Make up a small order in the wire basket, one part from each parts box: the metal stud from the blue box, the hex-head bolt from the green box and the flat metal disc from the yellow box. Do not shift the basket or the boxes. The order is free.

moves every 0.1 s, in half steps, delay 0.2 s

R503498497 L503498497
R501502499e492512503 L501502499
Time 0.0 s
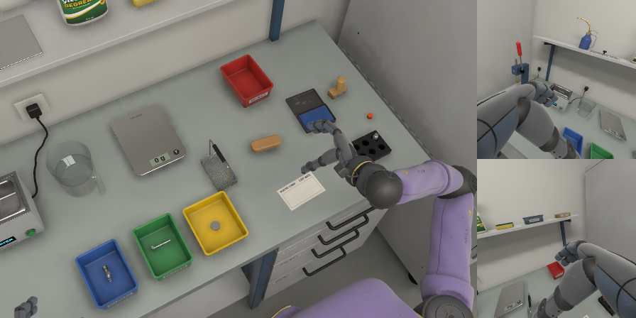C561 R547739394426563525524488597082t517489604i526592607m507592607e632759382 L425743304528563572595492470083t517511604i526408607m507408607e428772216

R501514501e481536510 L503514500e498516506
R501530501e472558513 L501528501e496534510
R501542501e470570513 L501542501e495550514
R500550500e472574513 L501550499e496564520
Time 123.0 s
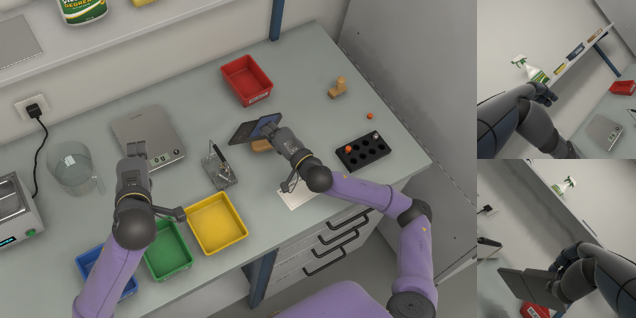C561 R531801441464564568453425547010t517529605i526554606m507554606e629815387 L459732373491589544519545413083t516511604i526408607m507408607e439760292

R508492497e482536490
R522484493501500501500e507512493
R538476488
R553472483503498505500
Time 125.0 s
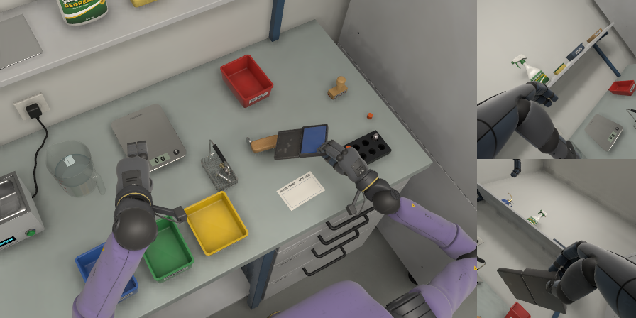C561 R568794423438540567469409526010t517528605i526554606m507554606e667821358 L459732373491589544519545413083t516511604i526408607m507408607e439760292

R530508478508494509500
R529510480506494508500
R529510480505494510500
R528512477506494511500
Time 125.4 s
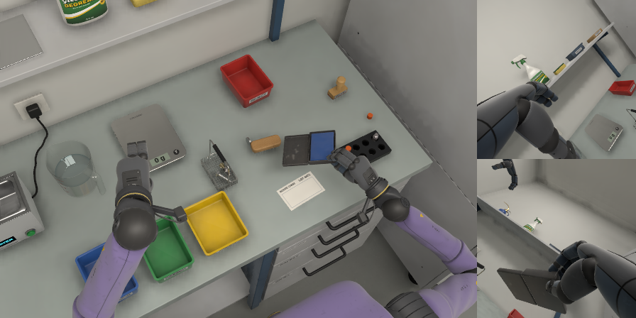C561 R575796419432533566474406520010t517528605i526554606m507554606e669829349 L459732373491589544519545413083t516511604i526408607m507408607e439760292

R528514477506492511500
R527516479505492510500
R526518480506494508500
R524520479508494509500
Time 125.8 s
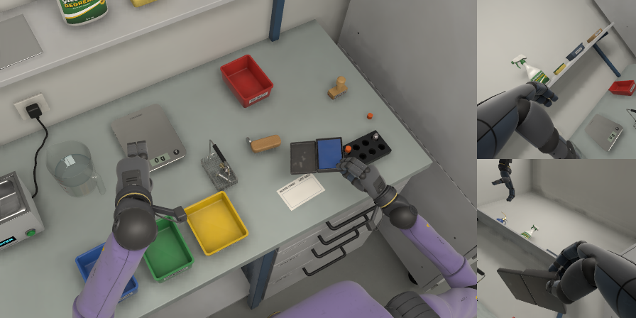C561 R581800415427525563481403515010t517528605i526554606m507554606e669837339 L459732373491589544519545413083t516511604i526408607m507408607e439760292

R524522479506494511500
R526524480505494510500
R524526479505492510500
R523532477505492510500
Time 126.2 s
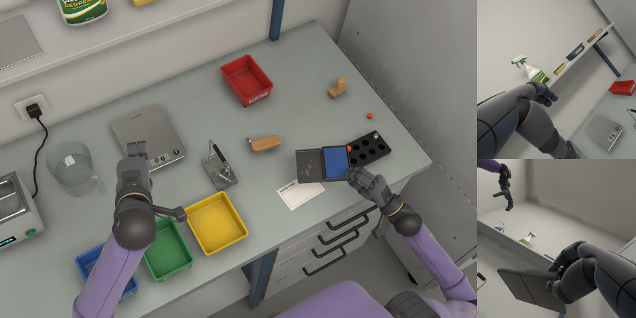C561 R587805411422516561487401510010t517528605i526554606m507554606e667843329 L459732373491589544519545413083t516511604i526408607m507408607e439760292

R523538480508494509500e478530465
R523546480508494509500e474532466
R520552480505492510500e475528468
R517558481503494508500
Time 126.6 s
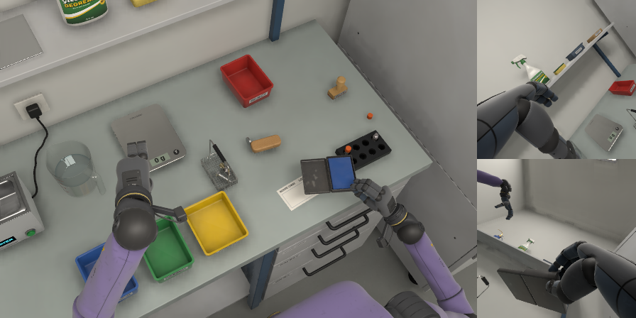C561 R592813406419508558494400505010t517528605i526554606m507554606e664849320 L459732373491589544519545413083t516511604i526408607m507408607e439760292

R512560484505496507500
R508560488
R504552493501498501500
R501538493
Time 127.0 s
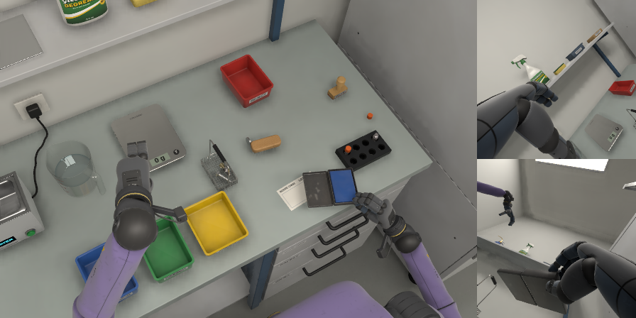C561 R595827403416501555499400501010t517528605i526554606m507554606e659854313 L459732373491589544519545413083t516511604i526408607m507408607e439760292

R501522496501498501500
R500508497
R499500499
hold
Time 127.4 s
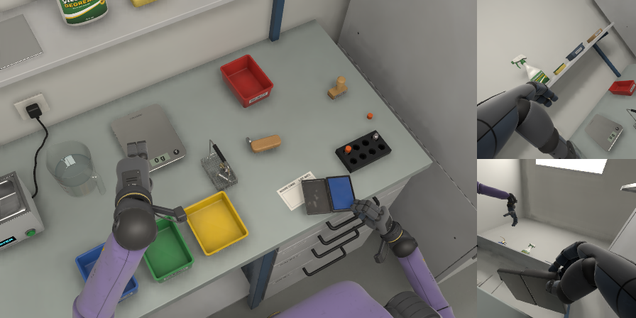C561 R595835402416500554500400501010t517528605i526554606m507554606e656856312 L459732373491589544519545413083t516511604i526408607m507408607e439760292

hold
R501508499
R501520499
R501524499
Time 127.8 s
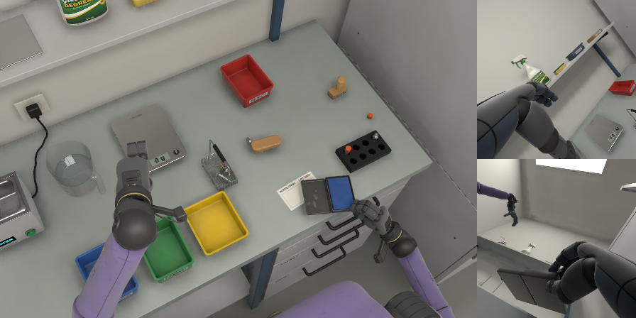C561 R595835402416500554500400501010t517528605i526554606m507554606e656856312 L459732373491589544519545413083t516511604i526408607m507408607e439760292

R500522497
R500520497
R500516497
R500514497
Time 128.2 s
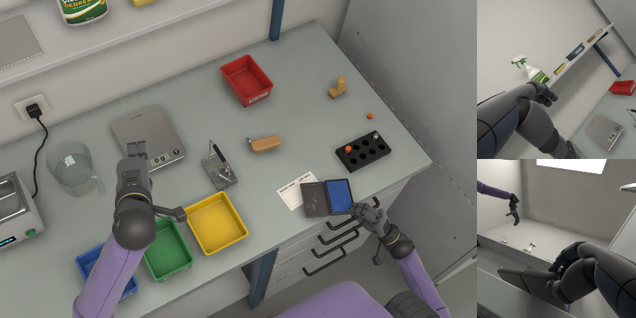C561 R595841402416500554500400501010t517528605i526554606m507554606e655857312 L459732373491589544519545413083t516511604i526408607m507408607e439760292

R500510497
R501506499
R501504499
R500502497
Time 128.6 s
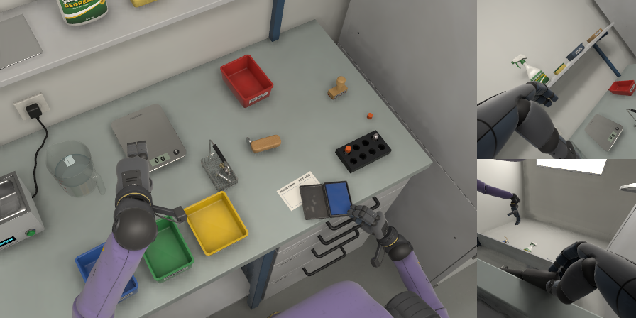C561 R595844402416500554500400501010t517528605i526554606m507554606e653858312 L459732373491589544519545413083t516511604i526408607m507408607e439760292

Rt501518494i500486494m500492497
Rt500506498i500495498m500497499
Rt500499500i500501500m500501500
Rt500497500i500503500m500503500
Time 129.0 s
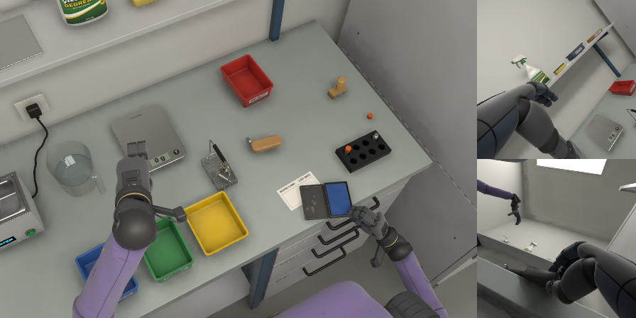C561 R595845402416500554500400501010t517528605i526554606m507554606e653858312 L459732373491589544519545413083t516511604i526408607m507408607e439760292

Rt500496500i500505500m500505500
Rt500490500i500509500m500509500
Ri500506500m500507500
Rt500494500m500503500
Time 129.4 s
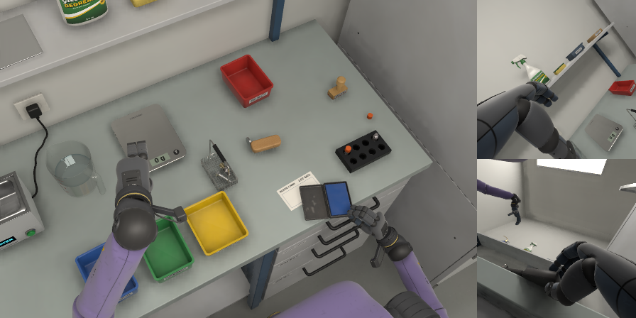C561 R595845402416500554500400501018t517524605i526558607m507558607e653858312 L459732373491589544519545413083t516511604i526408607m507408607e439760292

Rt500498500
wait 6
R500498500
hold
hold
